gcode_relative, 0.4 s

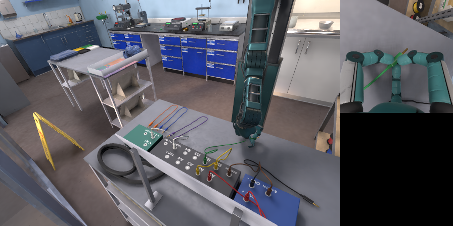R 363 133 836, -39 34 -86, 25 93 25, 11, tips 0 -15 136, 10 6 134, -13 7 136. Base. Camera 1043 224 1503, -59 -54 -60, -59 79 -12

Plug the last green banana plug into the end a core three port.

G91 G1 X-0.1 Y-0.5 Z16.1 A0.0 B0.0 C0.0 S9.1
M100 (middle) -1.0 -0.8 0.7
